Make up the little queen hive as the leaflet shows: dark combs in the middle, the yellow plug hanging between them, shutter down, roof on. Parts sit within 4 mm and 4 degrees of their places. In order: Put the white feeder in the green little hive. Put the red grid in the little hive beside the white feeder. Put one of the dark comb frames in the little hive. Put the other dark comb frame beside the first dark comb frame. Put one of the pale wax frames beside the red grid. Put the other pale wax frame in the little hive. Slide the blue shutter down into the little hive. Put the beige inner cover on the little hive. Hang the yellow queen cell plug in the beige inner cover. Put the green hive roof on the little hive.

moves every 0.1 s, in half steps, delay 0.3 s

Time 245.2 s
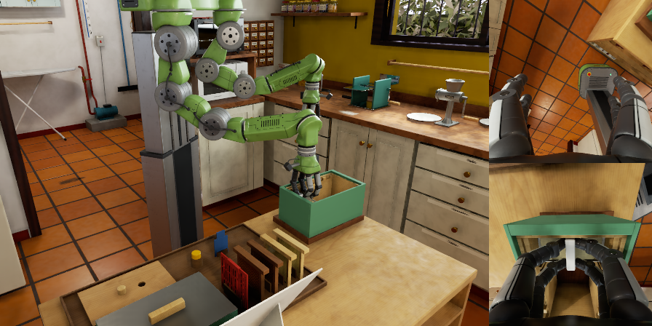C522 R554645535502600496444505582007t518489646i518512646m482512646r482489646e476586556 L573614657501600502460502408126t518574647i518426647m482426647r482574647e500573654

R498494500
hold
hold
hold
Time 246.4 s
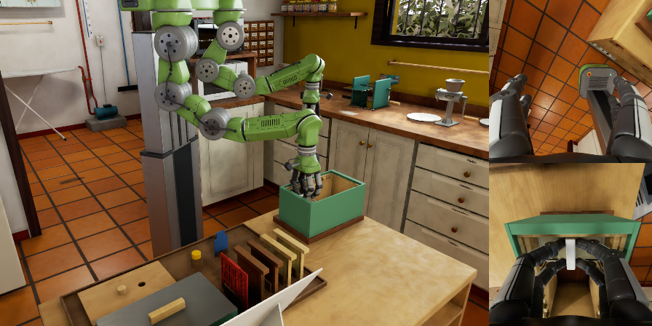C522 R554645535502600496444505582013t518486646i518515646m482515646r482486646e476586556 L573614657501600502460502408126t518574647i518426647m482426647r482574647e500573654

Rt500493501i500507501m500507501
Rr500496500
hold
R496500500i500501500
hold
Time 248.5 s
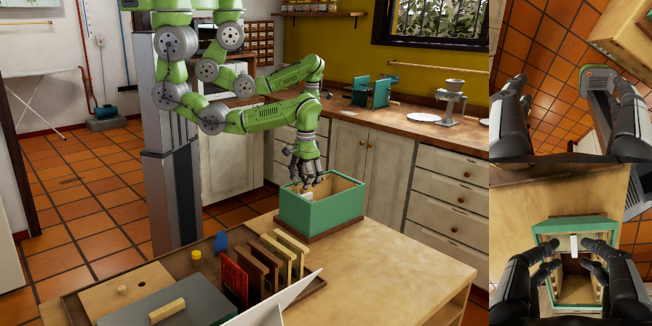C522 R551630530502600496451505587032t518476647i518524647m482524647r482476646e475581555 L573614657501600502460502408126t518574647i518426647m482426647r482574647e500573654

R456502434500536500500
R456502434500536500500
R454502434500534500500
R454500436500534500500
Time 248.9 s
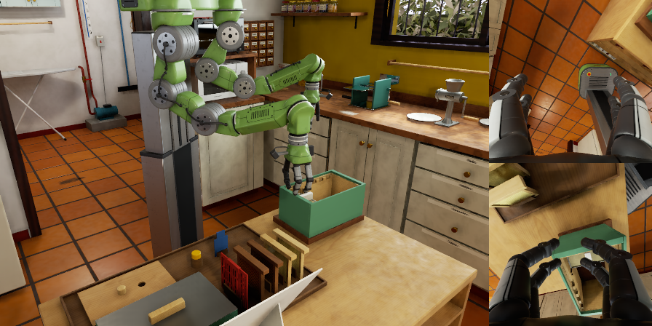C522 R541630517502600496475504597032t518476647i518524647m482524647r482476646e471581552 L573614657501600502460502408126t518574647i518426647m482426647r482574647e500573654

R454502436500536502500
R456502436500536502500
R458502436500536500500
R456502436500536500500
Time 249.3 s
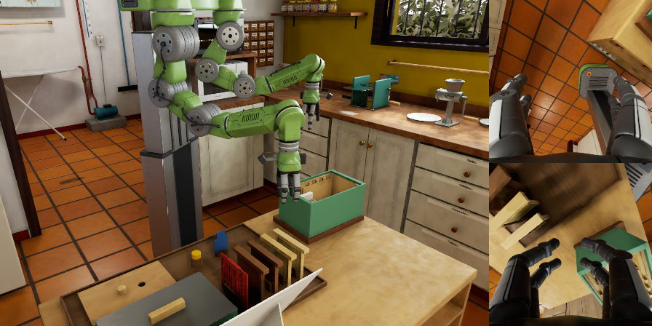C522 R532631504501600497499503600032t518476647i518524647m482524647r482476646e468580549 L573614657501600502460502408126t518574647i518426647m482426647r482574647e500573654

R456502436500536500500
R456500434500534500500
R459500432500534500500
R457502432500536500500
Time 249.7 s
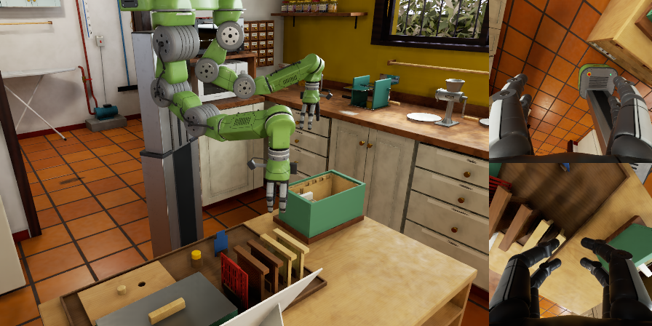C522 R522632491500600498525502597032t518476647i518524647m482524647r482476646e467580545 L573614657501600502460502408126t518574647i518426647m482426647r482574647e500573654

R457502432500536500500
R457500432500536500500
R456498434500536500500
R454500436500536500500
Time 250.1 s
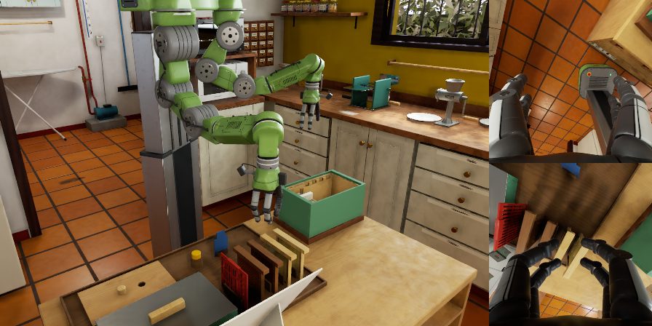C522 R513632477499600499548501587032t518476647i518524647m482524647r482476646e467578539 L573614657501600502460502408126t518574647i518426647m482426647r482574647e500573654

R454500438500534500500
R456498436500534500500
R456508436498530500500e498500460 Le502498500
R456518440498524500500
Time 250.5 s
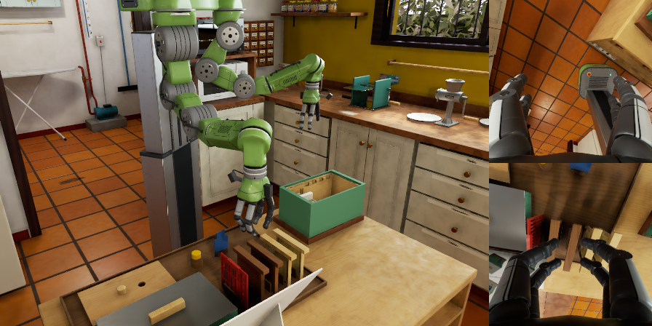C522 R504633464499600500569500573032t518476647i518524647m482524647r482476646e466576531 L573614657501600502460502408126t518574647i518426647m482426647r482574647e500573654

R460530450
R466532459498504500500
R475530471
R481520481
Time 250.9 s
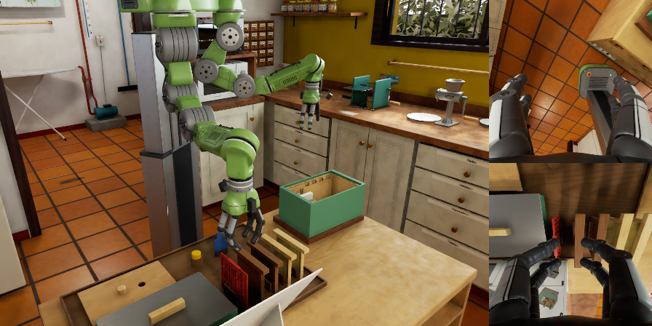C522 R495636452499600501580500560032t518476647i518524647m482524647r482476646e465576523 L573614657501600502460502408126t518574647i518426647m482426647r482574647e500572654

R490510492
hold
hold
hold
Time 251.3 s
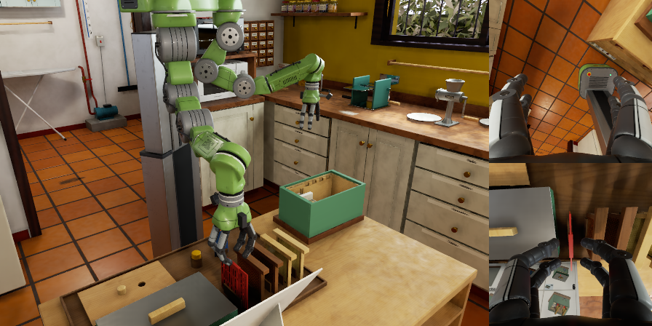C522 R491641447499600500580500560032t518476647i518524647m482524647r482476646e465577520 L573614657501600502460502408126t518574647i518426647m482426647r482574647e500573654

hold
hold
hold
hold
R500498504
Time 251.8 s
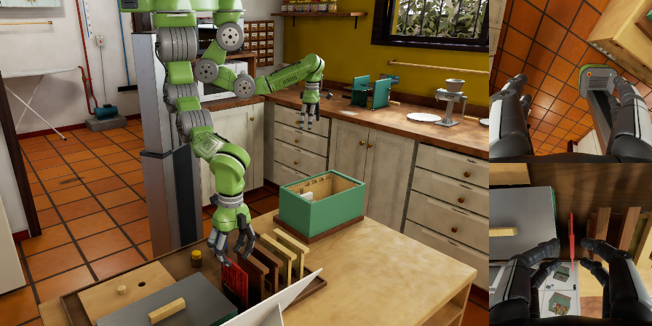C522 R491641447499600500580501560032t518476647i518524647m482524647r482476646e465577520 L573614657501600502460502408126t518574647i518426647m482426647r482574647e500573654

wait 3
R500502502t500505500i500495500m500495500r500504501
R500508502
R500514502t500505500i500495500m500495500r500504500
R500518502t500503499i500496499m500495499r500505499
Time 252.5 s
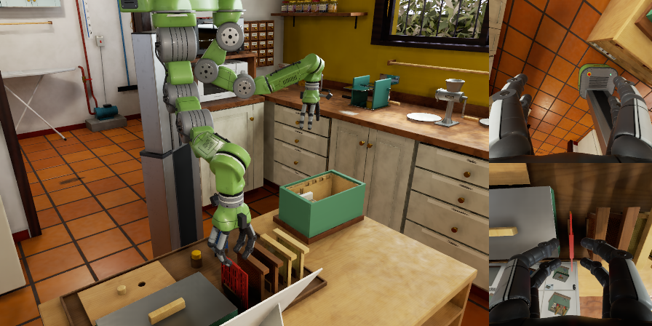C522 R491641447499600500580501560031t518476647i518524647m482524647r482476646e465577520 L573614657501600502460502408126t518574647i518426647m482426647r482574647e500573654

R500520502t500508497i500489496m500489496r500511496
R500520502t500499500i500499500m500500499r500501500
R500516502t500498501m500503501
R500512504i500505502
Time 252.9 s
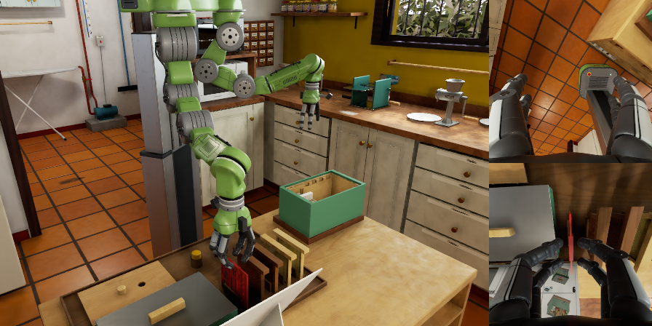C522 R492645447499600500580500560019t518483646i518518646m482517646r482482646e465578520 L573614657501600502460502408126t518574647i518426647m482426647r482574647e500573654

hold
hold
R498498502
hold
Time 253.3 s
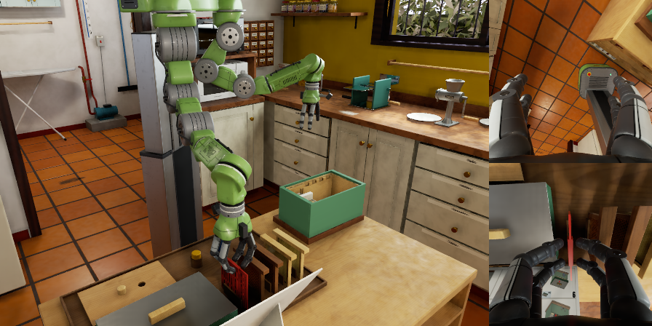C522 R492648448499600500580500560019t518482646i518517646m482517646r482482646e465579520 L573614657501600502460502408126t518574647i518426647m482426647r482574647e500573654

hold
Rt500505500i500495500m500495500r500505500
hold
Rt500505500i500495500m500495500r500505500
Rt500505500i500495500m500495500r500505500
Rt500505500i500495500m500495500r500505500
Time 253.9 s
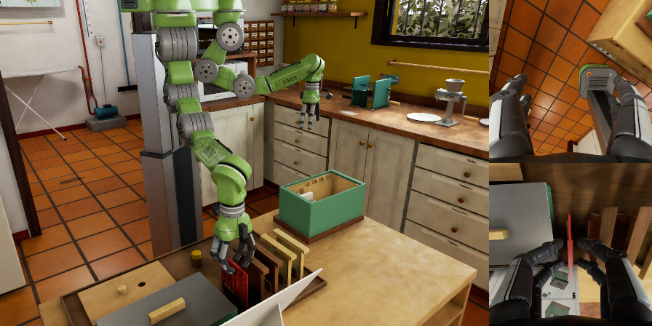C522 R492648448499600500580501560015t518485647i518516647m482515647r482484647e465579520 L573614657501600502460502408126t518574647i518426647m482426647r482574647e500573654

Rt500505500i500495500m500495500r500505500
Rt500501499i500498499m500498499r500502499
Rt500508496i500487494m500487494r500512494
Rt500516492i500477488m500477488r500522488
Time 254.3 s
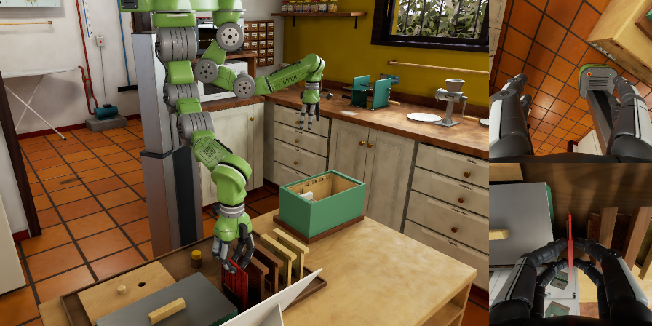C522 R492648448499600500580501560005t518490647i518511647m482511647r482489647e465579520 L573614657501600502460502408126t518574647i518426647m482426647r482574647e500573654

Rt500520489i500472484m500472484r500528484
hold
hold
R498498502r500526485
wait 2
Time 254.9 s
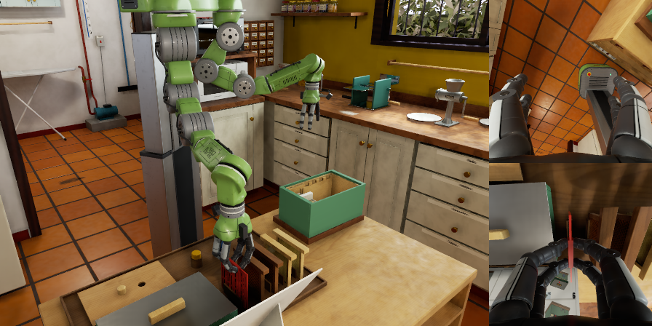C522 R492648448499600500580501560002t518492646i518509646m482509646r482491646e465579520 L573614657501600502460502408126t518574647i518426647m482426647r482574647e500573654

hold
R500492502
R500484502
R500476502
R498470502
R498468502
R498468502
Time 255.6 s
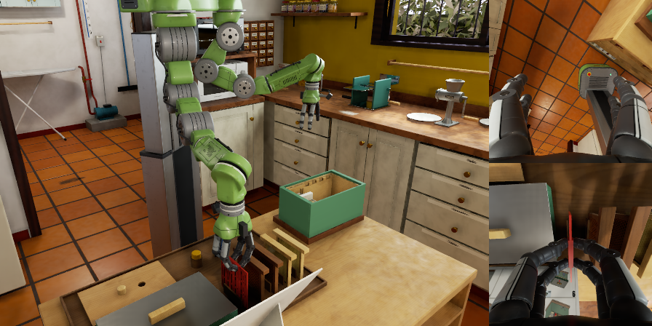C522 R492646447499600500580501560002t518492646i518509646m482509646r482491646e465578520 L573614657501600502460502408126t518574647i518426647m482426647r482574647e500573654

R498474502
R500480502
R500490502
hold
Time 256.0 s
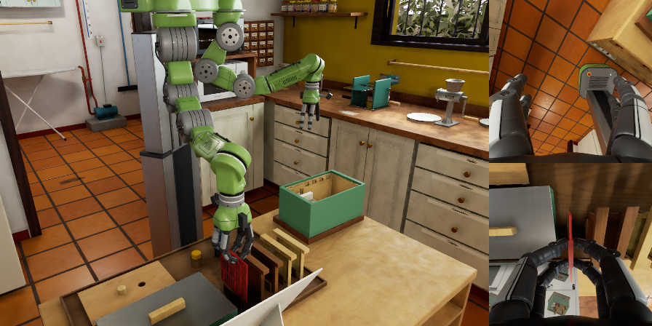C522 R492640447500600499580501560002t518492646i518509646m482509646r482491646e465576520 L573614657501600502460502408126t518574647i518426647m482426647r482574647e500573654

R498498502
hold
R498496502
R498488502
R498478502
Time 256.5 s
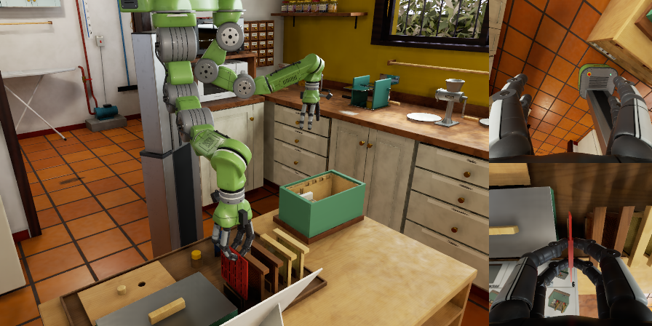C522 R492639448499600500580501560002t518492646i518509646m482509646r482491646e465576520 L573614657501600502460502408126t518574647i518426647m482426647r482574647e500573654

R498466502
R500456502
R500442500
R500432500
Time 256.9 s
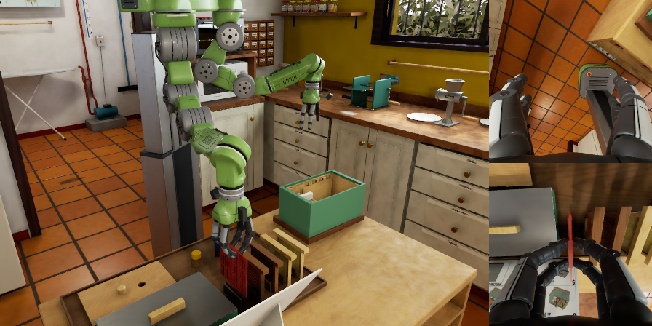C522 R492634447499600500580501560002t518492646i518509646m482509646r482491646e465575520 L573614657501600502460502408126t518574647i518426647m482426647r482574647e500573654

R498426502
R498428504
R502432508
R507442514
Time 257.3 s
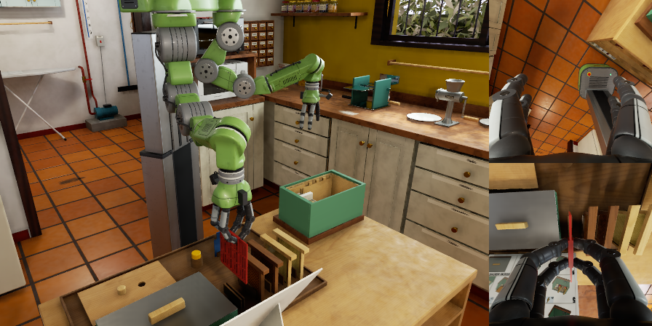C522 R492620447500600499580501560002t518492646i518509646m482509646r482491646e465569519 L573614657501600502460502408126t518574647i518426647m482426647r482574647e500573654

R519460531
R528480545502502500500
R536492555
R540496560
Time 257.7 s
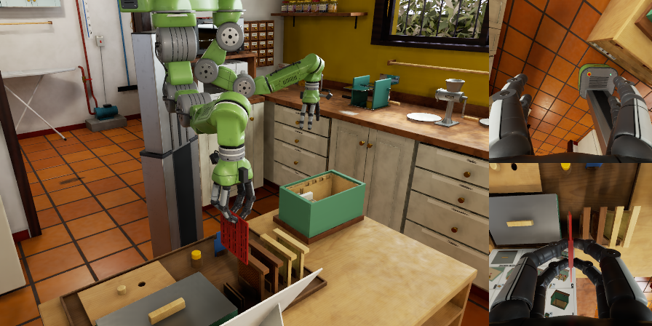C522 R494611450500600499580501560002t518492646i518509646m482509646r482491646e466564521 L573614657501600502460502408126t518574647i518426647m482426647r482574647e500573654

R540498562
R540498562
R540498560
R538498559
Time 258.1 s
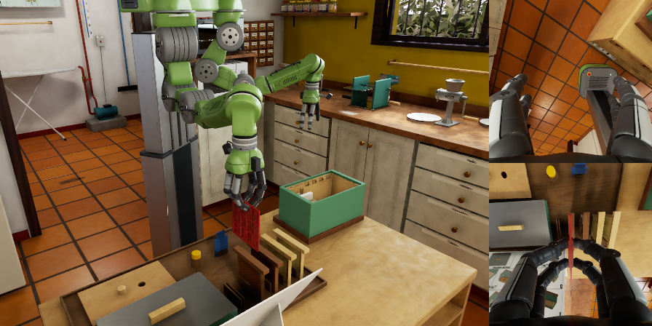C522 R502610461499600500581501559002t518492646i518509646m482509646r482491646e467564528 L573614657501600502460502408126t518574647i518426647m482426647r482574647e500573654

R536498559
R536498559502502500500
R540498560
R542498560
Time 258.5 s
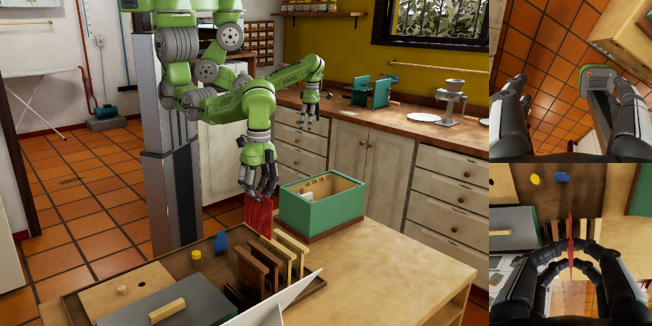C522 R511610475499600500581501559002t518492646i518509646m482509646r482491646e468563535 L573614657501600502460502408126t518574647i518426647m482426647r482574647e500573654

R542496562
R540494562
R540496562
R538500561500502498500
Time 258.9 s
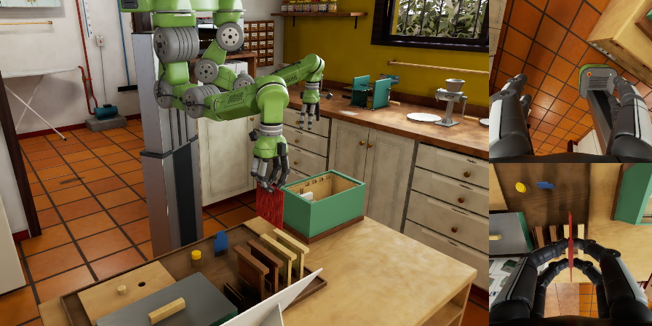C522 R519609485499600500581501558002t518492646i518509646m482509646r482491646e469562541 L573614657501600502460502408126t518574647i518426647m482426647r482574647e500573654

R536502559
R538500557
R540498558
R540498560
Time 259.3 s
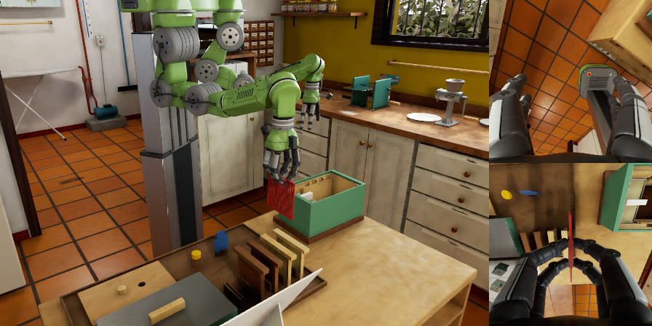C522 R527609498499600499582501558002t518492646i518509646m482509646r482491646e470562545 L573614657501600502460502408126t518574647i518426647m482426647r482574647e500573654

R538496559
R536496561502502500500
R536496561
R538498559
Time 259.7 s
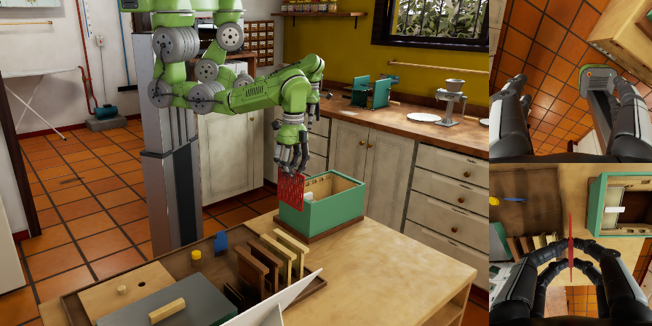C522 R536609510499600500582501558002t518492646i518509646m482509646r482491646e473561548 L573614657501600502460502408126t518574647i518426647m482426647r482574647e500573654

R538500559
R538500559
R536500559
R538500557500502498500
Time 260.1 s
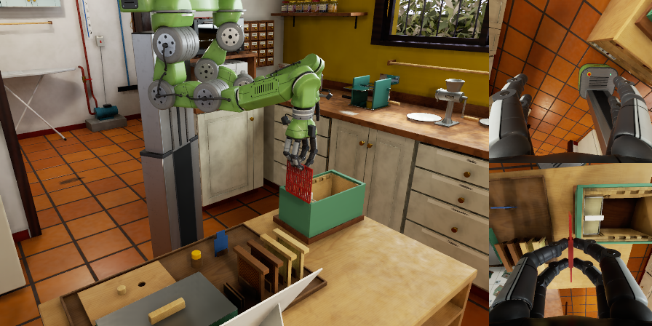C522 R544609522499600500582501557002t518492646i518509646m482509646r482491646e476560551 L573614657501600502460502408126t518574647i518426647m482426647r482574647e500573654

R538500557
R538500557
R532504549
R523508535i500472484m500472484r500526486
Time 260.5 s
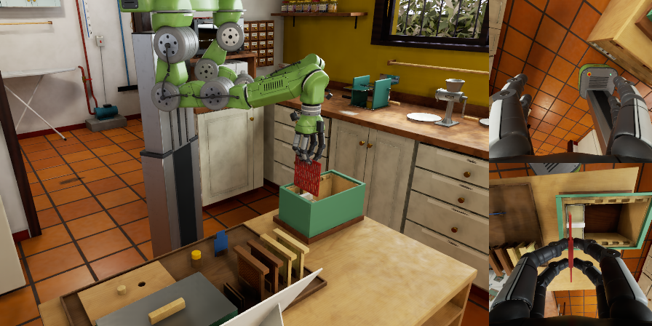C522 R553609534499600500583501556002t518492646i518509646m482509646r482491646e481559554 L573614657501600502460502408126t518574647i518426647m482426647r482574647e500573654

R511512518
R506512510
hold
hold
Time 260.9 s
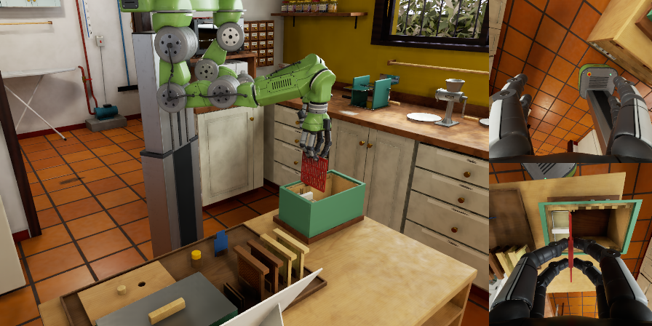C522 R558611542499600500583501556002t518492646i518509646m482509646r482491646e485559556 L573614657501600502460502408126t518574647i518426647m482426647r482574647e500573654

hold
hold
hold
hold
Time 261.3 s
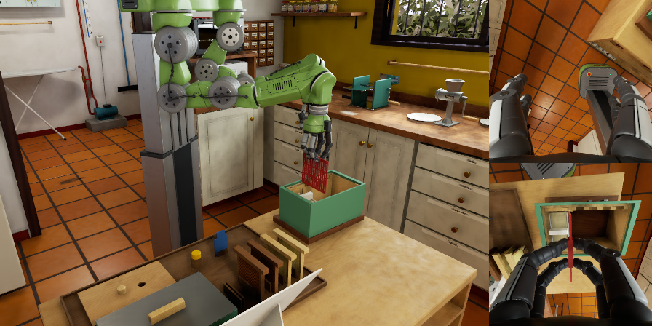C522 R559612542500600500583500556002t518492646i518509646m482509646r482491646e485559556 L573614657501600502460502408126t518574647i518426647m482426647r482574647e500573654

hold
R496500498
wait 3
R498504500
hold
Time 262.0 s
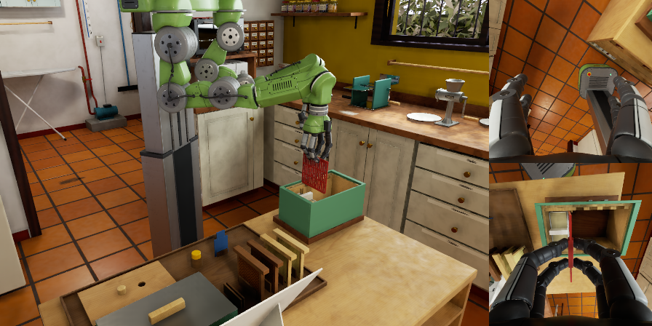C522 R559612542500600500583500556002t518492646i518509646m482509646r482491646e485560556 L573614657501600502460502408126t518574647i518426647m482426647r482574647e500573654

R496504500e500514498 Le502498500
R496504500502498498500e500518498 Le502496500
R496506500
R498504498502498496500
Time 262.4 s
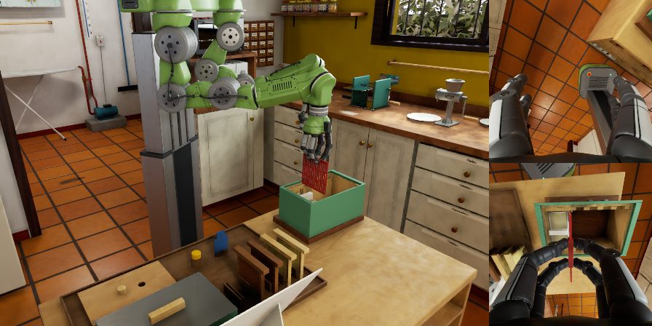C522 R559613542500600500583500556002t518492646i518509646m482509646r482491646e485561556 L573614657501600502460502408126t518574647i518426647m482426647r482574647e500572654

R496504498
R496504500
R496502500500500498500
hold
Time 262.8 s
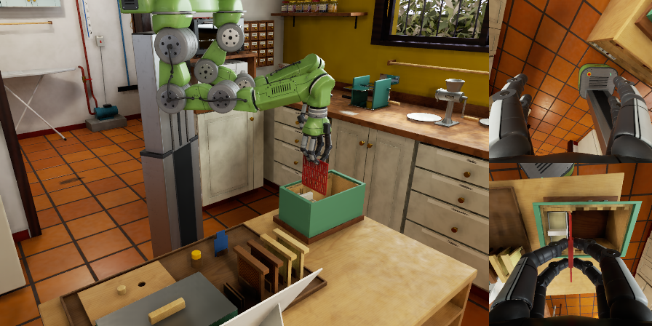C522 R559614542502600501582498557002t518492646i518509646m482509646r482491646e484563556 L573614657501600502460502408126t518574647i518426647m482426647r482574647e500572654

R496500500
hold
hold
hold
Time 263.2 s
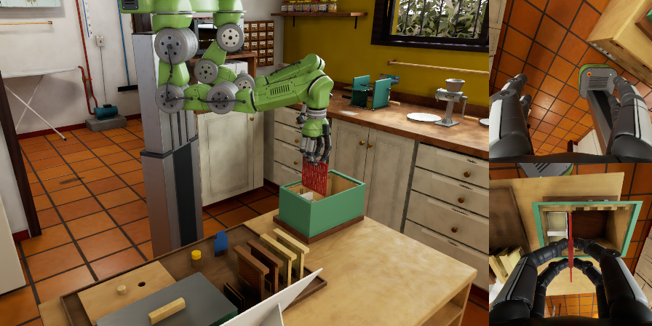C522 R558615542502600501582497557002t518492646i518509646m482509646r482491646e484563556 L573614657501600502460502408126t518574647i518426647m482426647r482574647e500572654

hold
hold
R498498500
R498494500
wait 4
R498500500502498500500
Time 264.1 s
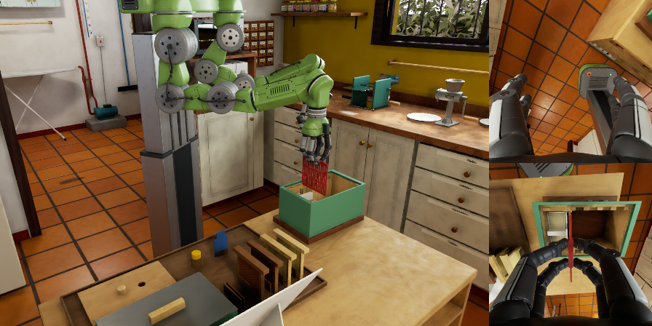C522 R558614542502600501582497557002t518492646i518509646m482509646r482491646e484563556 L573614657501600502460502408126t518574647i518426647m482426647r482574647e500572654

hold
R498502500
R498506500
R498508500
R498508500
R498508500
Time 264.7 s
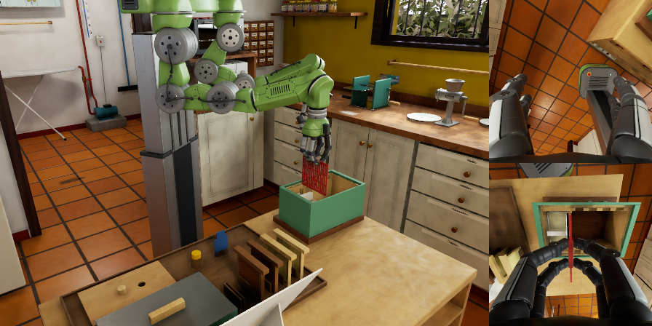C522 R559615542502600502581497558002t518492646i518509646m482509646r482491646e484563556 L573614657501600502460502408126t518574647i518426647m482426647r482574647e500572654

R498508500
R498508502
R496508502
R496508500
